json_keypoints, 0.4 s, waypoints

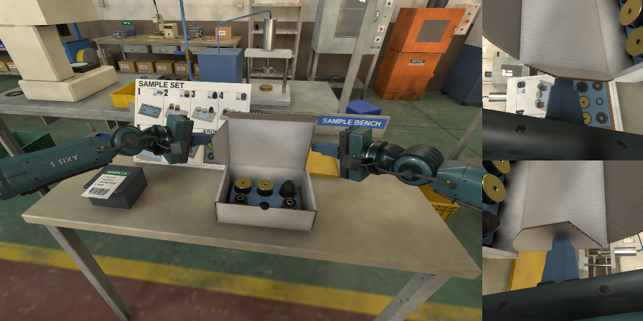R 611 -123 192, 67 68 -29, 21 21 96, 0. L 620 152 192, 66 -69 -30, -20 22 -96, 0. Base. Head 7 36. Camera 116 11 489, 81 10 -58, 12 -99 0
{"right": {"points": [530.0, -204.7, 226.7, 608.7, -125.2, 182.0, 612.8, -121.1, 201.2]}, "left": {"points": [541.0, 234.8, 227.9, 618.0, 153.8, 182.8, 621.9, 149.4, 201.9]}, "base": [0.0, 0.0, 0.000], "head": [0.122, 0.621]}

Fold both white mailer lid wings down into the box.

{"right": {"points": [530.3, -205.0, 226.2, 608.8, -125.3, 181.5, 613.0, -121.1, 200.9]}, "left": {"points": [533.4, 211.5, 228.0, 609.8, 130.2, 182.7, 613.8, 125.6, 202.2]}}
